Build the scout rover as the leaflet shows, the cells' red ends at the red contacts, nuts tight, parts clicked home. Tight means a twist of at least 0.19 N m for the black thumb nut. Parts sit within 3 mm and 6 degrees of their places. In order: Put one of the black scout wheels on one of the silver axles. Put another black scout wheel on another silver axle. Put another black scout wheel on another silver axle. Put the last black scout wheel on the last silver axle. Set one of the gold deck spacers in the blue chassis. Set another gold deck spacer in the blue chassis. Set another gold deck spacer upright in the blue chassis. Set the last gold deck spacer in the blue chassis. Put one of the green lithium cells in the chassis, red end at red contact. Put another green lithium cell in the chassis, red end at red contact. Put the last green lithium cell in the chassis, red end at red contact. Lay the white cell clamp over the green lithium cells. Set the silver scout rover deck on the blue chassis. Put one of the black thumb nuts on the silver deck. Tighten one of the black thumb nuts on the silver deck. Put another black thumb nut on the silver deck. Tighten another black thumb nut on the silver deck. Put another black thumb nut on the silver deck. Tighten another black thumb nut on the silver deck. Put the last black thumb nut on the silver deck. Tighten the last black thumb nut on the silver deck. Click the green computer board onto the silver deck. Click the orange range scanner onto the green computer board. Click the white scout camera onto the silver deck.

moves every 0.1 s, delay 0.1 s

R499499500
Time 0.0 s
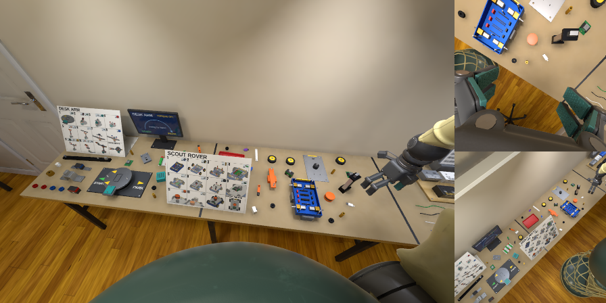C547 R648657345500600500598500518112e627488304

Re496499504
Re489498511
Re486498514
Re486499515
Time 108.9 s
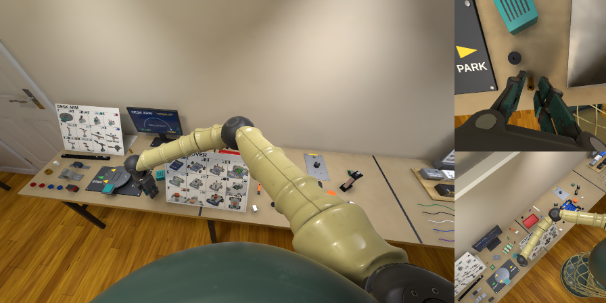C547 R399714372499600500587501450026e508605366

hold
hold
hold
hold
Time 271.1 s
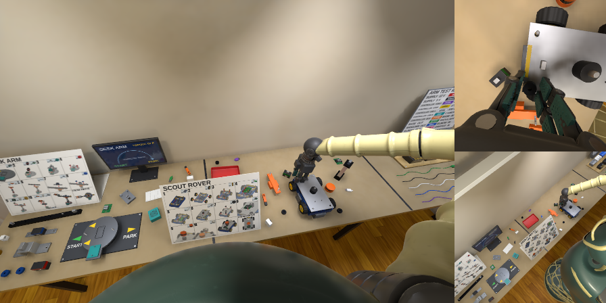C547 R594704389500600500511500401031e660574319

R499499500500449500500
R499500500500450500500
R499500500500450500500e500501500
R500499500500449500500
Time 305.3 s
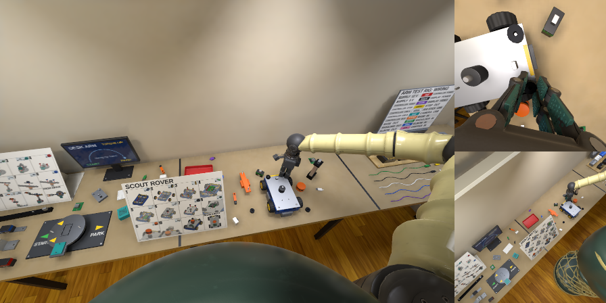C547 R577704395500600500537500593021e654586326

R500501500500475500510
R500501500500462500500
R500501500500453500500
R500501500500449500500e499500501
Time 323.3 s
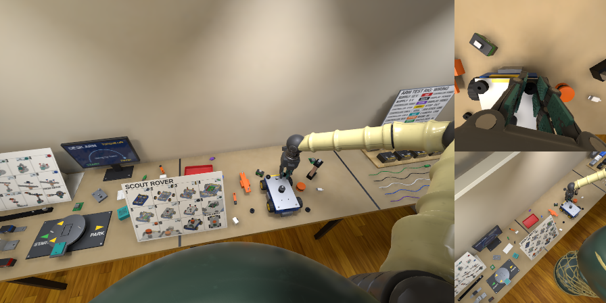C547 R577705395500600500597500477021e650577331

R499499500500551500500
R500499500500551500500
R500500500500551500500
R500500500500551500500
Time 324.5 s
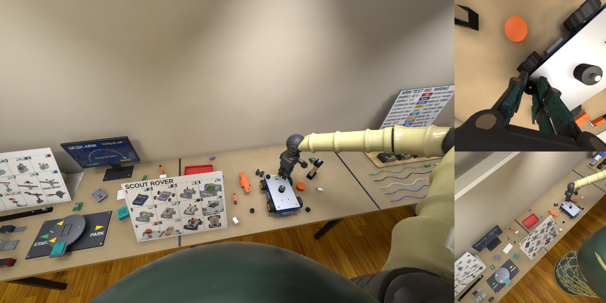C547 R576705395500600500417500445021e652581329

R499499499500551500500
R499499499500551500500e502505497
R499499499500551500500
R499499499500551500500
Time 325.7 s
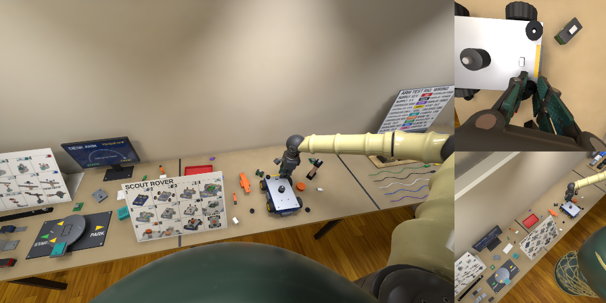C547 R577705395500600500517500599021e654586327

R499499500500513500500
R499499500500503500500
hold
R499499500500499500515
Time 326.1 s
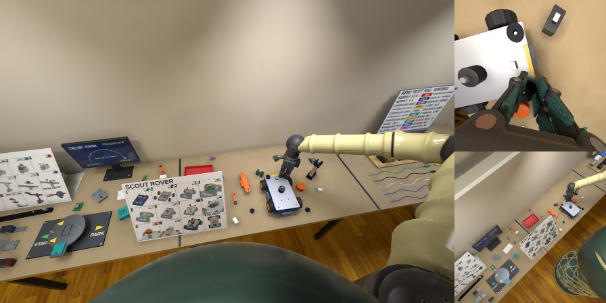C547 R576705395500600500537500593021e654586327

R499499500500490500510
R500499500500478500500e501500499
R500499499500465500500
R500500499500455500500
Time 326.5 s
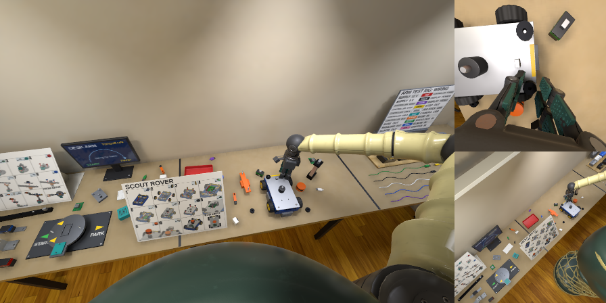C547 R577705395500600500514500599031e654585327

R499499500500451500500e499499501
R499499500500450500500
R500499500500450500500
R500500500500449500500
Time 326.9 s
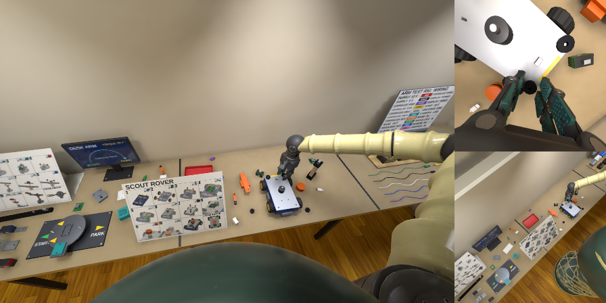C547 R577706395500600500444500583031e653585327

R499499500500449500500
R499500499500450500500e500500500
R499500500500450500500
R500500500500450500500
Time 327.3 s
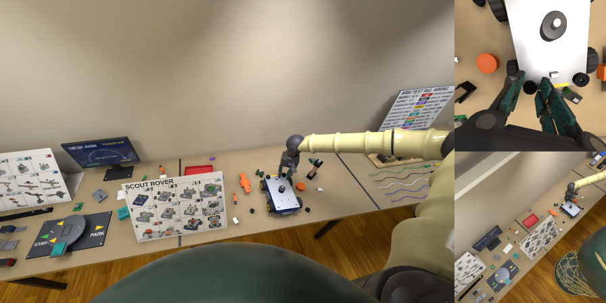C547 R577705395500600500402500521031e653583328

R499498500500450500500
R499499499500449500500
R500500500500449500500e499500501
R500500500500450500500
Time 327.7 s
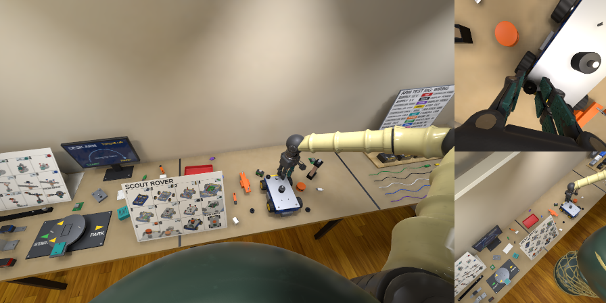C547 R576705396500600500416500446031e652581329

R500500499499450500500
R499499500500450500500
R499499500500450500500e499499501
R500499499500450500500
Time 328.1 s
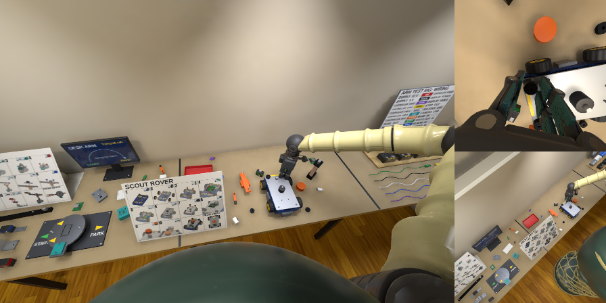C547 R576705395500600500476500403031e652580330

R500500499500450500500
R499500499500450500500
R499499500500455500500
R499499500499473500500e500499500
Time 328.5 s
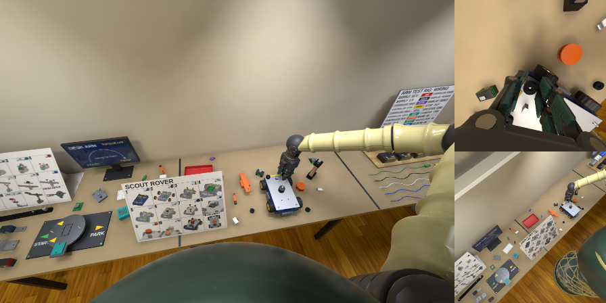C547 R576705395500600500549500413031e651579330

R499499500500491500500
hold
hold
R499500500500511500483
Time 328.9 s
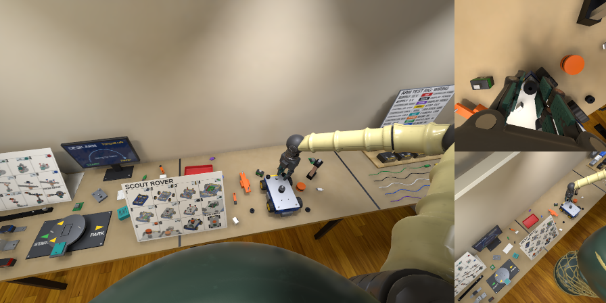C547 R576705395500600500562500422031e651579331

R499500500500524500500
R500500499500537500500
R500500499500546500500e501505498
R500500500500550499500
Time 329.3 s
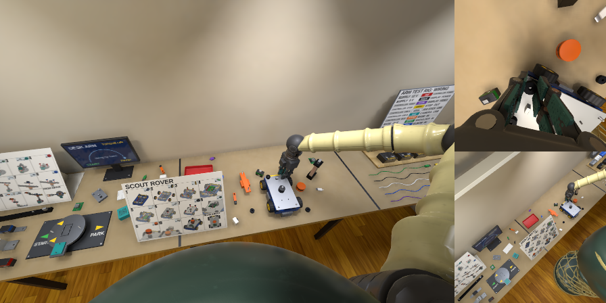C547 R576705395500600500524500403021e651579330

R500500500500551500500
R500500500500551500490
R500500500500551500500e502504498
R500500500500551500500
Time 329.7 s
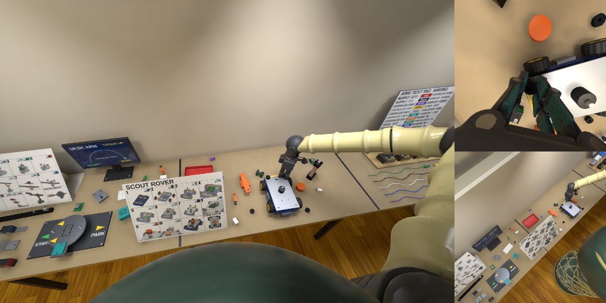C547 R576706396500600500450500414021e652581330

R500499500500551500500
R500499500500551500500e502504497
R500499499500551500500
R500500499500551500500
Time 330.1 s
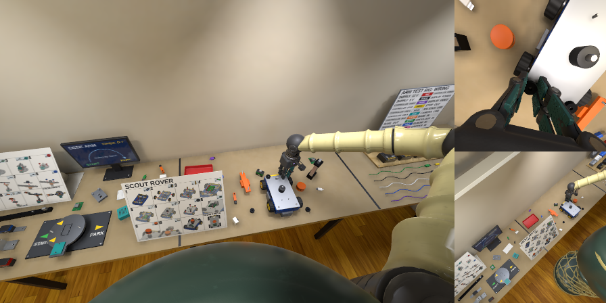C547 R577705395500600500404500474021e653582329

R499500500500551499500
R499500500500546499500e501503499
R499500500500536500500
R500500500500528500500
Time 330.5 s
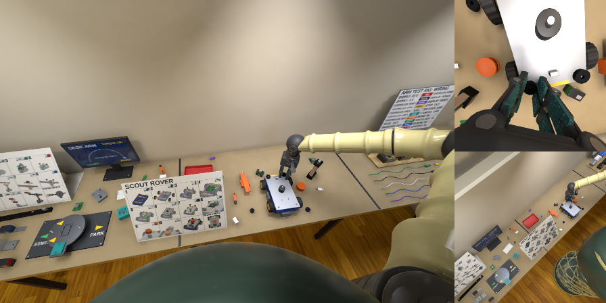C547 R577705396500600500410500543021e653583328

R500500500500525500500
R499500500500520500500
R499499500500510500500
R499499500500503500500
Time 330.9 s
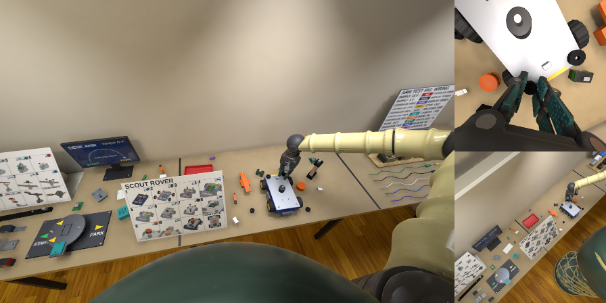C547 R577705396500600500429500570021e653583328

hold
hold
R499499500500505500500
R499499500500510500500
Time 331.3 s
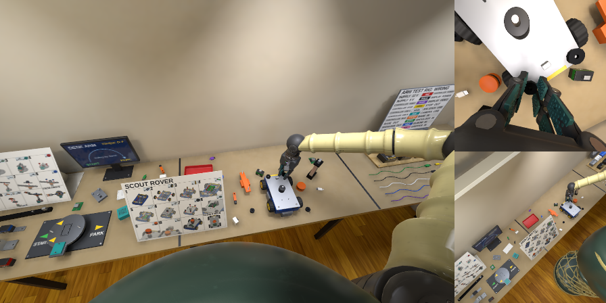C547 R577705395500600500430500572021e653583328

R499499500500511500500
R499499500500511500500e501505498
R500500500500512500500
R500500500500512500500
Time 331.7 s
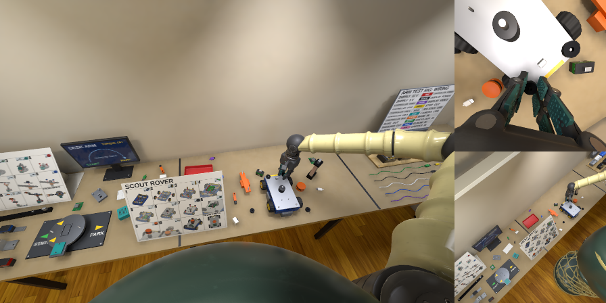C547 R577705395500600500443500582021e653585328

R499500500500512500500
R499500500500512500500
R499500500500511500500
R499500500500511499500
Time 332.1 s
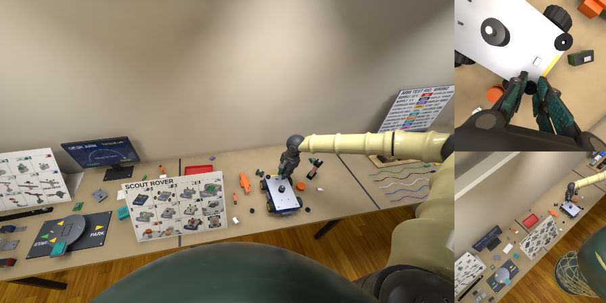C547 R576705396500600500459500591021e653585327

R499500500500509499500
R499500500500506500500
R499500500500504500500
R499500500500504500500
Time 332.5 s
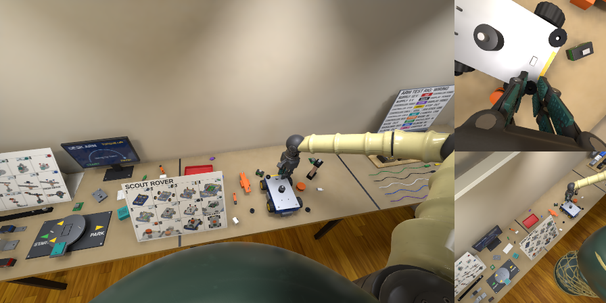C547 R577705396500600500469501595021e653585328

R499500500500505500500
R499500500500505500500
R499499499500504500500
R499499500500504500500
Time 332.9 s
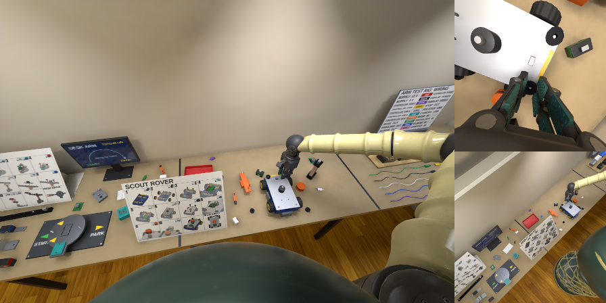C547 R577705396501600500474501597021e653585328

R499499500500505500500
R499499500500505500500
R499499500500505500500
R499499500500504500500
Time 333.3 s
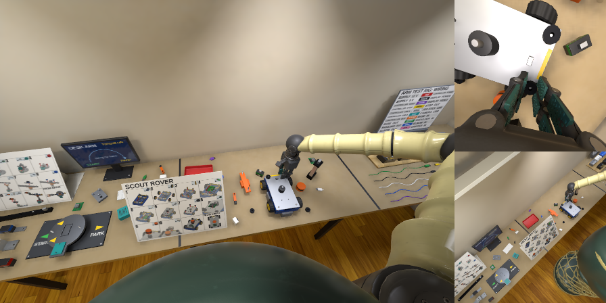C547 R577705395501600499480501598021e653585328

R499499500500499500500
hold
hold
hold
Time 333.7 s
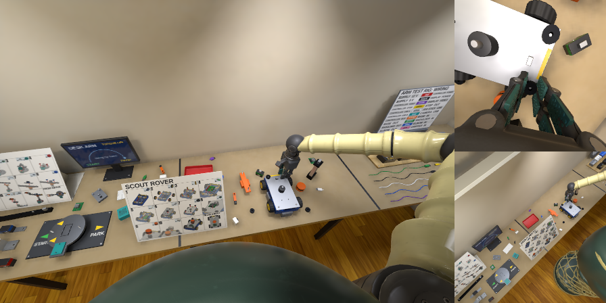C547 R576705395501600499480501598021e653585328

R500499500500500500500
hold
R499499500500505500500
R499500500500510500500
R499499500500510500500
R500499500500508500500
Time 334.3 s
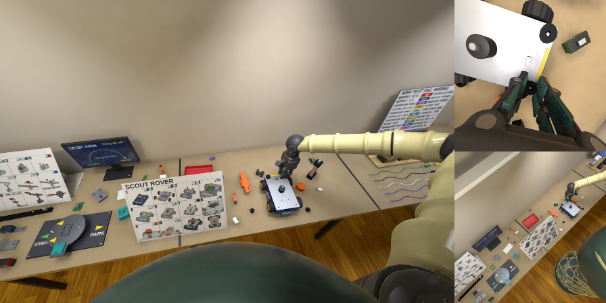C547 R576705396500600499487501599021e653585328

hold
hold
R499499500500507500500
R499499500500512499500
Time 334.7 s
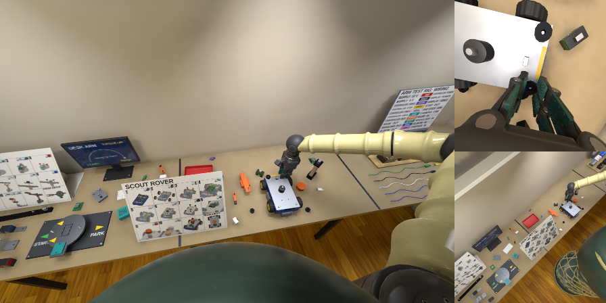C547 R577705395500600499493501600021e653585328

R499499500500510499500
R499499500500507500500
R499499500500505500500
hold
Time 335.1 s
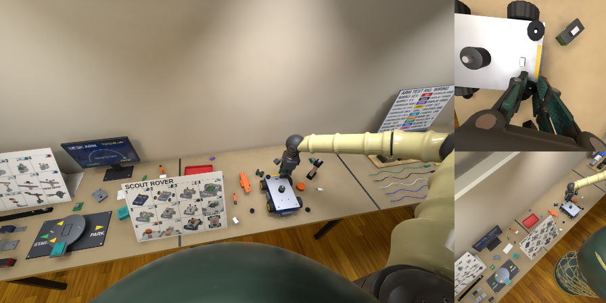C547 R576706395501600499506501600021e653585328

hold
R499499500500501500515
R499498500500501500509
hold
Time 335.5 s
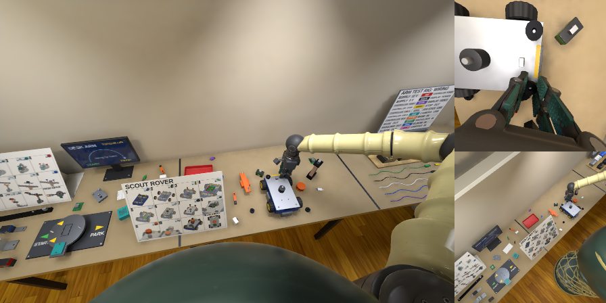C547 R576706396501600499507501600022e653585328

hold
hold
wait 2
R500488498
R503478493
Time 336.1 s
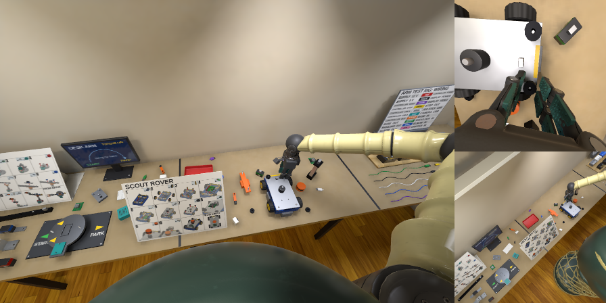C547 R576705396501600499508501600030e653585328

R512478480
R523485464500499500520
R532492453
R535498447500499500500
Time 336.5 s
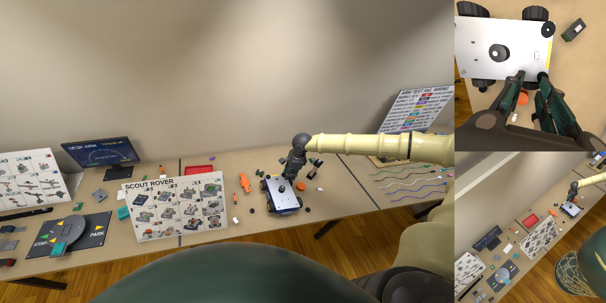C547 R582697387501600499508500600036e661582317

R535505445500499500500
R532512446500499501500
R526526455
R519536468499499500500
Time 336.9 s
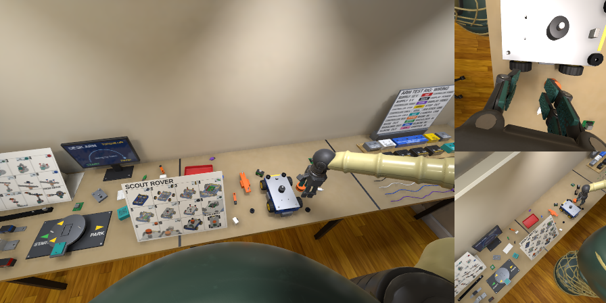C547 R597699364500600500506500600050e674582292

R511534481
R505525491500499500500
R502513497
hold
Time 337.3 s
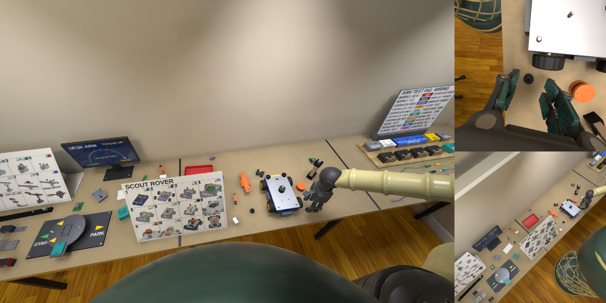C547 R603713354500600500505500600050e675584288

R499499499
hold
R499501500500500500488
R499507500
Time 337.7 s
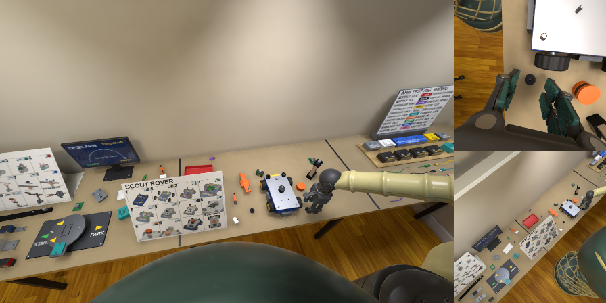C547 R603714354500600500504500600050e675584289

R499513500e496506508
R499516500
R499517499500500499500
R499512499
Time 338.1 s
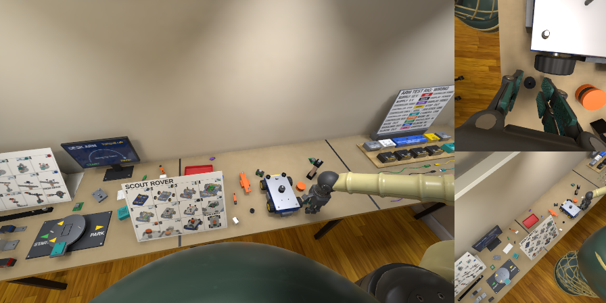C547 R603719354500600500505500600038e674586292

R499506499
R499502499
hold
hold
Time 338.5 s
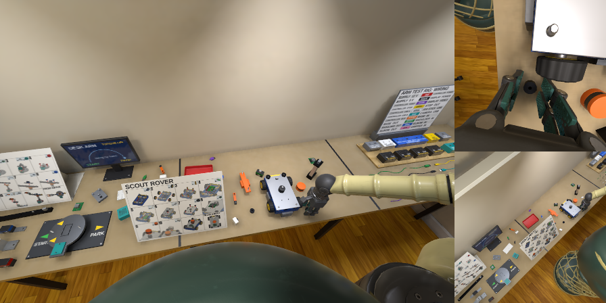C547 R603723353500600500505500600038e673587295

R499499500500500500462
R499500500
hold
hold
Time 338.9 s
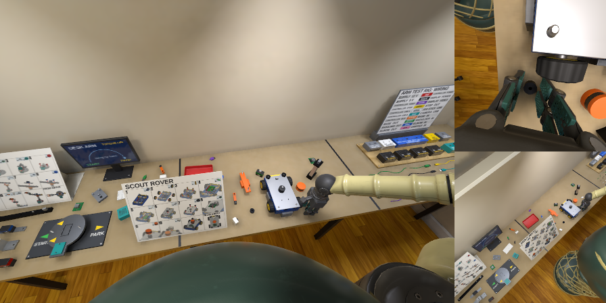C547 R603723353500600500505500600024e672587295

hold
hold
R500499500
R500495500
R499490500
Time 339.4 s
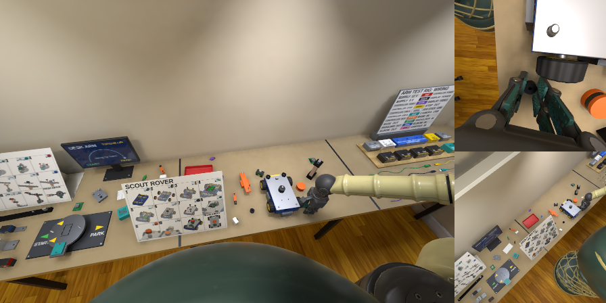C547 R603723353500600500504500600021e673587295

R499483499
R499480498
R499486498
hold
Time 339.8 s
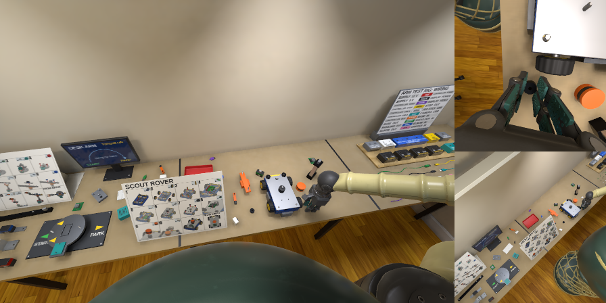C547 R603716353500600500505500600021e674585291

hold
hold
R499490500500496500500
R499479501500491500500
